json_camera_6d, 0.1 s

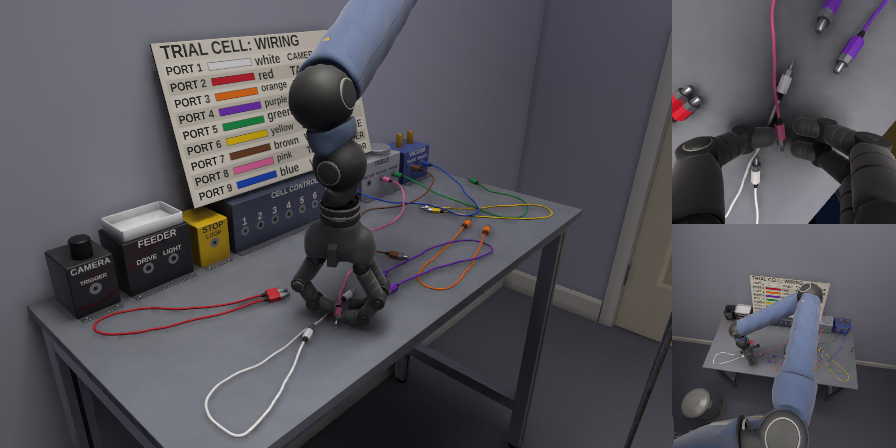R 7 147 874, 1 88 48, 97 12 -23, 17, tips 0 -20 159, 15 19 160, -15 19 160. Camera 505, 0 -91 -41
{"arm": {"position": [0.007, 0.147, 0.874], "rotation": [0.261, -0.466, 0.845, 0.965, 0.119, -0.232], "gripper": 0.017, "thumb": [0.000, -0.020, 0.159], "index": [0.015, 0.019, 0.160], "middle": [-0.015, 0.019, 0.160]}}

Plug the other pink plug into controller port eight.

{"arm": {"position": [0.014, 0.148, 0.873], "rotation": [0.261, -0.467, 0.845, 0.965, 0.117, -0.234], "gripper": 0.016, "thumb": [0.000, -0.020, 0.159], "index": [0.015, 0.020, 0.160], "middle": [-0.015, 0.019, 0.161]}}
